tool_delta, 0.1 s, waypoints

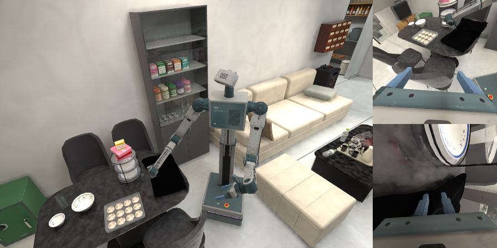R -451 1357 1262, -34 70 63, -34 -71 61, 30. L 140 1063 775, -79 56 23, 45 29 85, 110. Camera 2162, -4 55 83, 100 8 0

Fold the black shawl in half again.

R500500519501500500500 L500500500500501500500
